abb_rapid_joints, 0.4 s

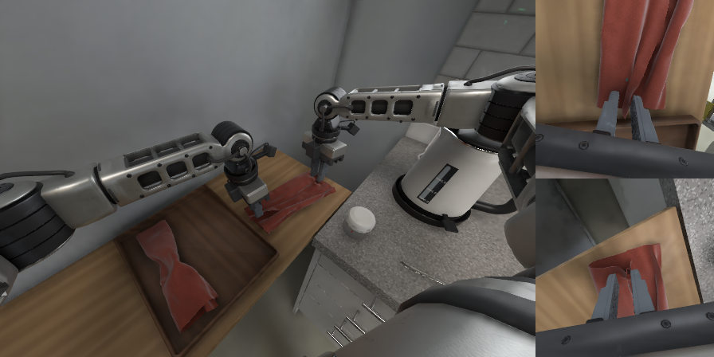R joints 90 58 -105 90 -86 79 -69, 453 -326 37, -9 2 -100, -98 -18 8, 18. L joints 75 -2 -88 75 -100 81 -2, 408 -116 31, -6 -16 -99, -98 -18 9, 18. Torso joints 478. Base. Head -22 45. Camera 115 -31 444, 66 -27 -71, -37 -93 0
T_ROB_R: MoveAbsJ [90.2,57.6,-104.9,90.1,-86.0,79.0,-68.6], vmax, fine, tool0;
T_ROB_R: g_MoveTo 17.9;
T_ROB_L: MoveAbsJ [75.2,-1.9,-87.7,75.3,-99.6,81.0,-2.4], vmax, fine, tool0;
T_ROB_L: g_MoveTo 17.6;
Set_torso [478.0];
Set_base [0.0,0.0,0.0];
Set_head [-22.0,45.0];

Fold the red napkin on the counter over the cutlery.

T_ROB_R: MoveAbsJ [91.7,59.3,-104.0,92.6,-86.3,79.5,-67.9], vmax, fine, tool0;
T_ROB_R: g_MoveTo 22.9;
T_ROB_L: MoveAbsJ [76.9,-2.3,-87.6,76.8,-100.0,82.2,-1.0], vmax, fine, tool0;
T_ROB_L: g_MoveTo 22.6;
Set_base [0.1,0.0,0.0];
